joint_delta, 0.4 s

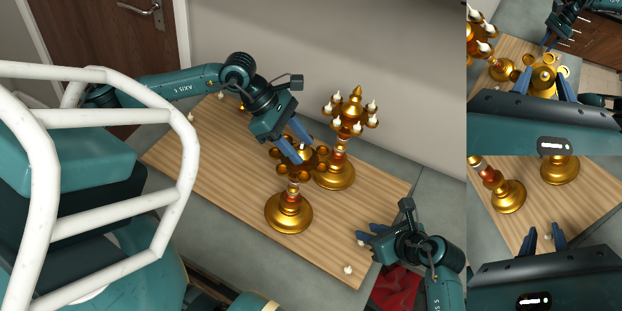R joints 29 61 -34 94 -82 57 -51, 503 -282 78, 35 62 -71, 87 -49 0, 30. L joints 76 17 -63 89 -91 69 -19, 490 -93 265, 7 -71 -70, -100 -9 0, 47. Torso joints 414. Base. Camera -52 -268 927, 53 33 -78, 53 -85 0

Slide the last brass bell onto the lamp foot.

L500500500499500500500510 B500500500
